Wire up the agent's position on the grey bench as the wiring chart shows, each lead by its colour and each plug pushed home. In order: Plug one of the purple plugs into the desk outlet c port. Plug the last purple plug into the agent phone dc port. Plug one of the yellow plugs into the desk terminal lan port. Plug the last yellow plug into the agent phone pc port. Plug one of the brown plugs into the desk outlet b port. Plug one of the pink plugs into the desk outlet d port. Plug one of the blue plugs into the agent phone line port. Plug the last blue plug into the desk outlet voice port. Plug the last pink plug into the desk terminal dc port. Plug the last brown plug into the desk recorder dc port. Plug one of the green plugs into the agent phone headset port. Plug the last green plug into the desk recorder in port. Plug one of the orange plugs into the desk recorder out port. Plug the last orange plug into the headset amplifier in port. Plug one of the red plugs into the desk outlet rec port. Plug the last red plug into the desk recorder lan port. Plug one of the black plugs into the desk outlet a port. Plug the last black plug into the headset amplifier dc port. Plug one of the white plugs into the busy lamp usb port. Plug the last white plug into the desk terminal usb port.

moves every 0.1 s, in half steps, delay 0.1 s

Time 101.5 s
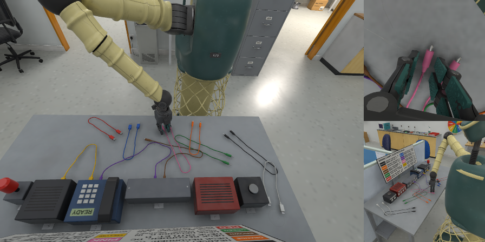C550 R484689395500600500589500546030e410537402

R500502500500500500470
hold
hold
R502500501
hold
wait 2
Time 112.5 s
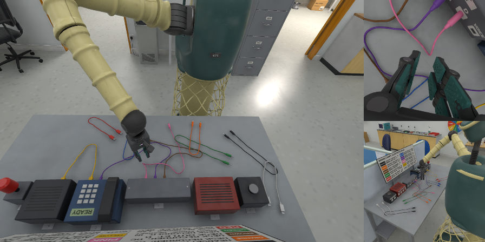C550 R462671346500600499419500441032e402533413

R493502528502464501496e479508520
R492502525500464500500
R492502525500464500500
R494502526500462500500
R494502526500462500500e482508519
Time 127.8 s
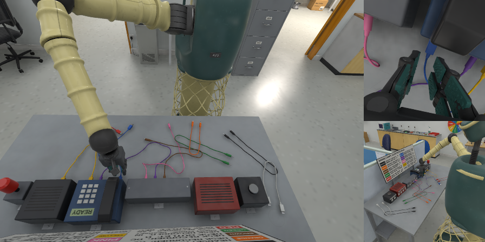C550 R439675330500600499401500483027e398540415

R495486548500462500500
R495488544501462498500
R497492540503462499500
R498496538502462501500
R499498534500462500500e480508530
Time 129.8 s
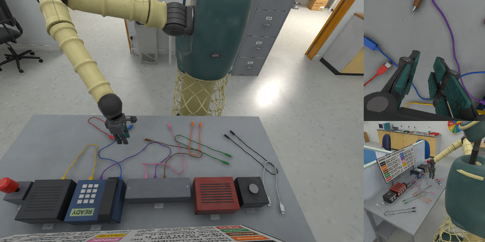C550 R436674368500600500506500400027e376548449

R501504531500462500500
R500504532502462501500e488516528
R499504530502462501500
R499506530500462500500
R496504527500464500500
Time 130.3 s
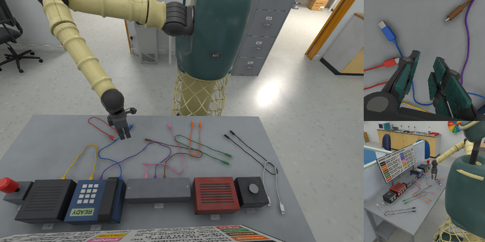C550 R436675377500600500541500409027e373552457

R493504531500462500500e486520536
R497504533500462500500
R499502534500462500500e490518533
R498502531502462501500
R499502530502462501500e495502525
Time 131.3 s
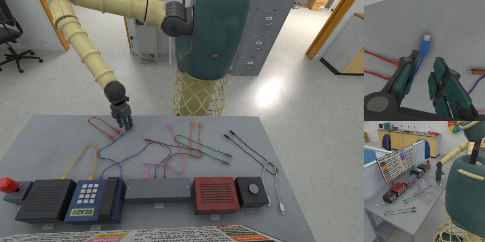C550 R433678393500600500590500457027e374543463

R499526506
R497518501
R500508500500500500500
hold
R505496499
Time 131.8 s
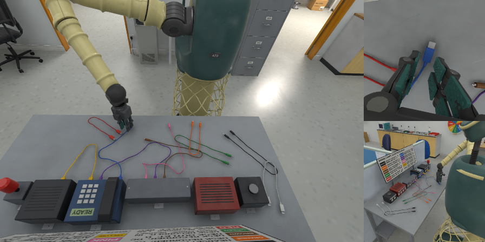C550 R433683394500600500592500461027e374545461

hold
R502500501
R501508503
R502516501
R503522499
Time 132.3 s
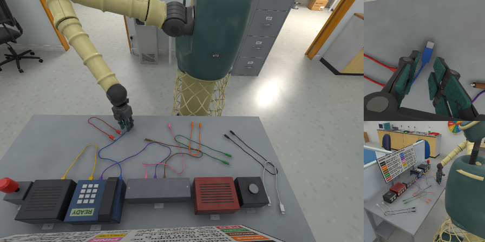C550 R433684394500600500592500461027e374546460

R503524499500498500500
R502522501e493522496
R501514503
R501506503
R502502501
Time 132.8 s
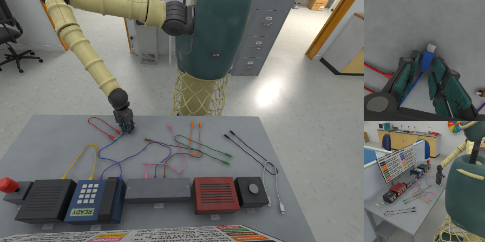C550 R433689394500600501593500462027e373551459

R503500499500500500490
R502500501500500500490
R500500500500500500476
hold
hold
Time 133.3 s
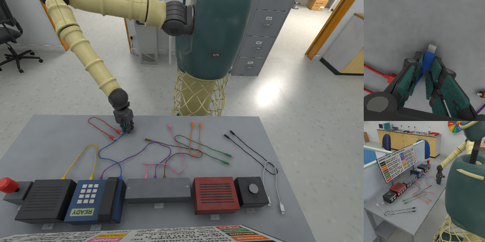C550 R434689394500600500593500462015e373551459

hold
hold
hold
R503482499500504500500
R504462498500510500500e502478513
R509452489500522500500
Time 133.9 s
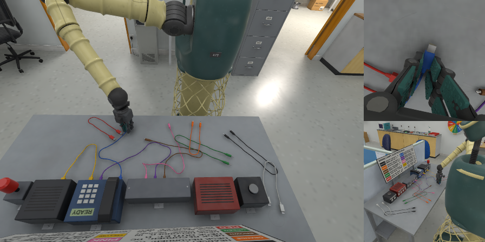C550 R434685394500600500591500459015e373548460

R514456485500532500500e502486504
R518468478502536501500
R520478477502536501500e503506488
R522484478500538500500
R523484481498538499500
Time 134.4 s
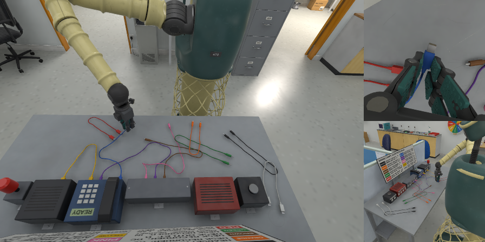C550 R438677388500600501573500431015e374547458

R524482479500538500500e506496478
R525482477500538500500
R521484475500538500500
R521484475500538500500e511490474
R520486477500536500500
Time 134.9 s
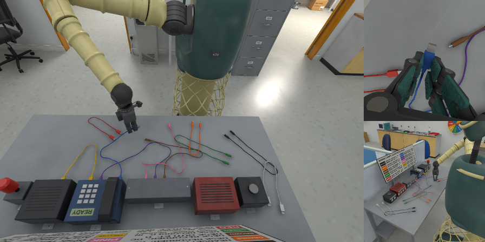C550 R444673382500600501544501410015e376544451

R520488474498536499500
R518492473498538499500
R517494471500538500500e515490467
R514494469500538500500
R512496468500538500500
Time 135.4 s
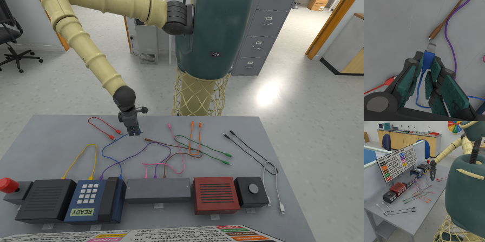C550 R449671374500600500509500400015e381541442

R511496469500538500500e515494470
R509498468500536500500
R511498465498536499500
R513498466498538499500e518494469
R513496466499538502500
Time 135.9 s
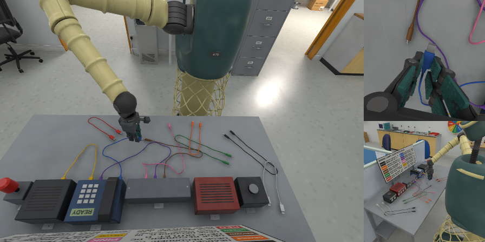C550 R452671365501600500474500404015e386539433

R509496468500538500500e517494471
R510496467500538500500
R510500467500538500500e519498472
R511502465500536500500
R510502464498536499500
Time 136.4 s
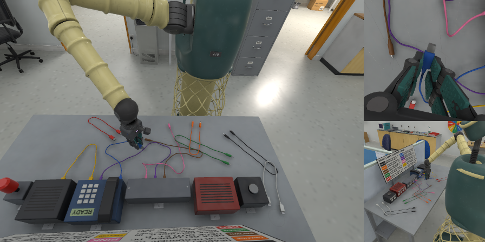C550 R454671356500600501441501419015e391537425

R509506466497538501500
R508510467499538502500e521502468
R507514465500538500500
R504516465500538500500
R505518468500536500500
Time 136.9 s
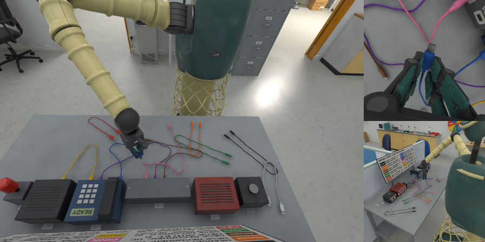C550 R456674346500600501416500445015e398537415

R505520468498538499500e518510469
R503522467498538499500
R501522466500536500500
R501522466500536500500e522512471
R502520464499536502500
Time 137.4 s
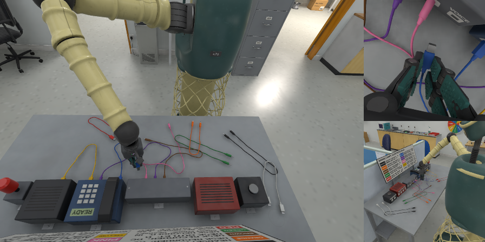C550 R457680337500600501403501478015e404540407

R504518465499532502500
R505512464497526501500e520514474
R504508465498516499500
R504502470
R503500483
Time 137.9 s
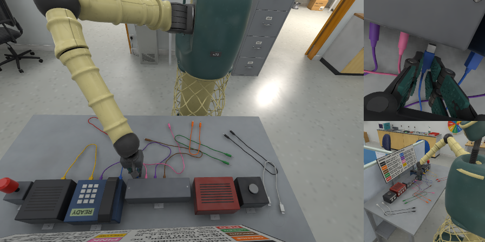C550 R457683327500600500400500497015e409543400

R503498495
hold
hold
hold
R500498500
hold
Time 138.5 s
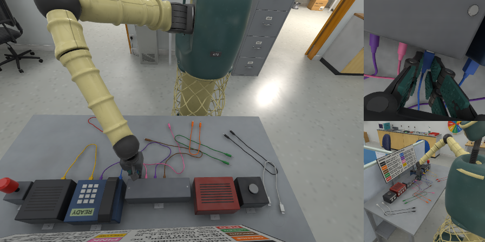C550 R458683326500600500400500497015e409543400

R501498498
hold
R500500496
R499500495
R500500493
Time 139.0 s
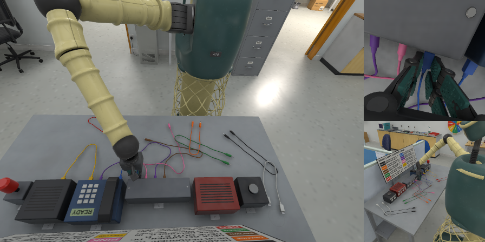C550 R457683326500600500400500497015e409543400

R501500494
R501500494
hold
hold
R500500496
R501500494
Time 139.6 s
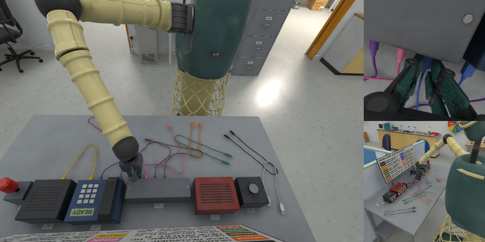C550 R458683325500600500400500497015e410543399

R501500491
R501500491
R500500488
R501500487
R502500485
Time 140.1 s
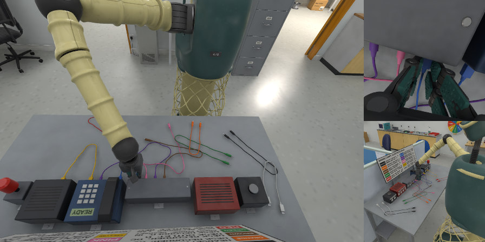C550 R458683324500600500400500497015e410544398

R501500487
R502500485
R503500483
hold
hold
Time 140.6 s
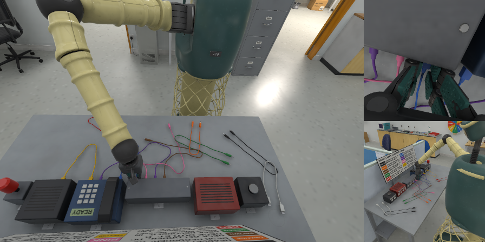C550 R458683323500600502400500497015e411544398

R501500491
R502502497497500501514
R502502497497500501512
Re495504504
R498498503
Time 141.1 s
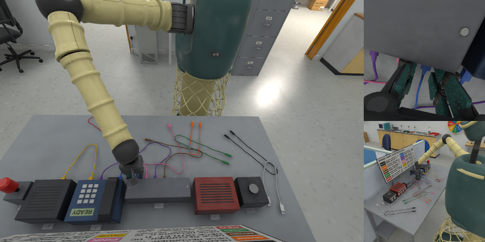C550 R458683322500600501400500497027e411544398

R497498505
hold
hold
hold
R502498501
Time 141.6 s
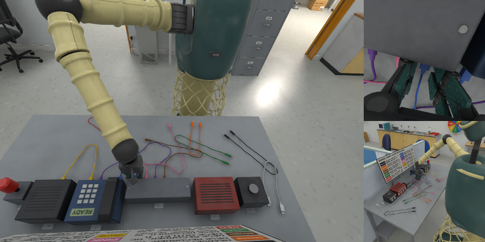C550 R457683323500600500400500497027e410544398

R502496501
R500482507
R501468514500498500500
R511458529500486500500
R521458543500474500500e481474528
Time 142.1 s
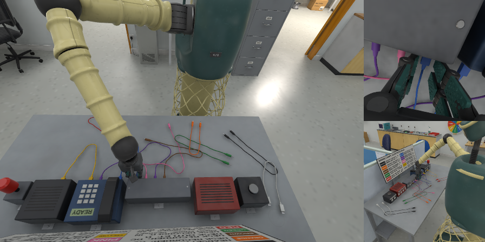C550 R458679325500600500400500495027e409540402

R527462548500466500500
R530470552500462500500
R526480550502462501500e487486522
R523484544502462501500
R522492541502462501500
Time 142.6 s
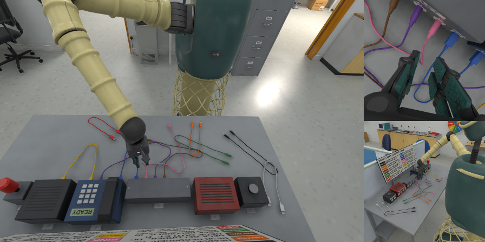C550 R464671339500600500407500463027e404535409

R519496539500462500500
R518500533501462498500e487504511
R516500528501462498500
R513502526500462500500
R511504525500462500500e494506506
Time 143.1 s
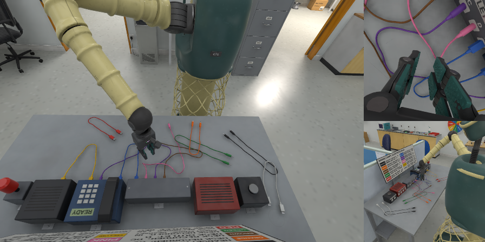C550 R469670348500600500426500432027e402534411

R514502524502462501500
R513500526500462500500
R513502526500464500500e493504508
R510502527500462500500
R511502525500462500500
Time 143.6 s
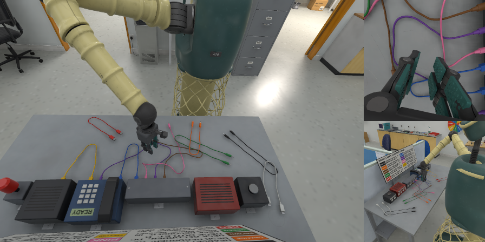C550 R472671355500600500455500411027e401535413

R514502524500462500500
R514502524500462500500e496504502
R514502524500462500500
R513504526501464498500
R513504526502464501500
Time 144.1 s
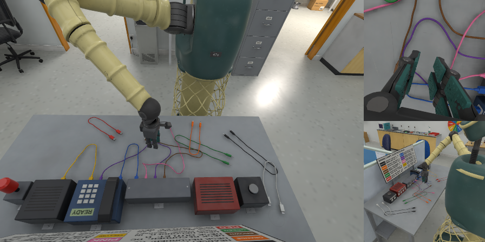C550 R475672361500600500490500401027e400535413

R514504524502462501500e501502498
R515504525500462500504
R514504527500462500500
R514502524500462500500
R514504524500462500497e498502499
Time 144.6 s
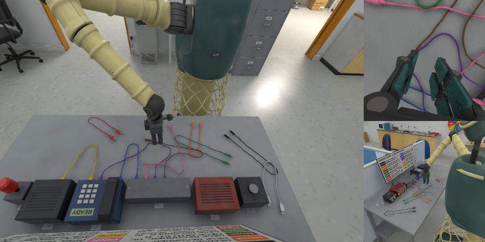C550 R478673368500600500526500403031e402534412

R514504524500462500500
R513502526500462500500
R513502526500462500507
R514502524500462500500e502498497
R515502522501464498500
